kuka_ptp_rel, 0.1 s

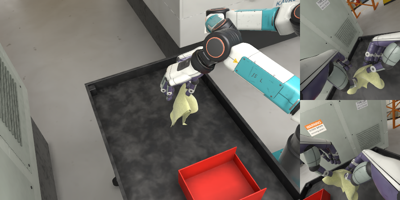R joints 63 56 -42 133 35 -72 122, 565 -134 1055, 51 71 -49, 81 -59 1, 0, tips 15 38 123, 22 55 121, 2 51 124, -13 48 120, -28 50 106. L joints 114 15 -85 81 84 -71 36, 600 -93 1077, 0 0 -100, -82 57 0, 34, tips 15 -23 122, 21 -72 123, 4 -73 123, -13 -73 120, -28 -74 108. Torso joints 303. Camera 852 438 1698, -19 -64 -74, -93 36 -8

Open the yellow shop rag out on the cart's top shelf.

R: PTP_REL {A1 0.80, A2 0.07, A3 -0.37, A4 -1.12, A5 0.75, A6 -0.23, A7 -1.92}
R: GRIP(0.0)
L: PTP_REL {A1 0.12, A2 0.41, A3 0.30, A4 -0.30, A5 0.40, A6 -0.32, A7 -0.79}
